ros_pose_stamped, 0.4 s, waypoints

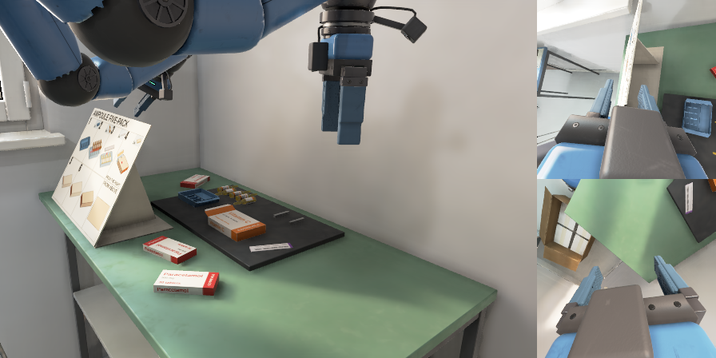R 578 72 319, 0 0 -100, 22 97 0, 94. L 277 671 293, -58 43 -69, 82 33 -48, 46. Base. Camera 318 -436 405, 28 92 -28, 96 -29 2
right_pose: {position: {x: 0.5777, y: 0.0721, z: 0.3188}, orientation: {x: 0.113, y: 0.994, z: 0.001, w: 0.001}}
right_gripper: {position: 0.0940}
left_pose: {position: {x: 0.2774, y: 0.6707, z: 0.2932}, orientation: {x: -0.579, y: -0.715, z: 0.016, w: 0.392}}
left_gripper: {position: 0.0464}
base: {forward: 0.0000, left: 0.0000, turn_left: 0.000}

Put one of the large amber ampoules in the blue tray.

right_pose: {position: {x: 0.5777, y: 0.0724, z: 0.3191}, orientation: {x: 0.113, y: 0.994, z: 0.001, w: 0.001}}
left_pose: {position: {x: 0.2497, y: 0.6965, z: 0.2535}, orientation: {x: -0.578, y: -0.715, z: 0.015, w: 0.392}}
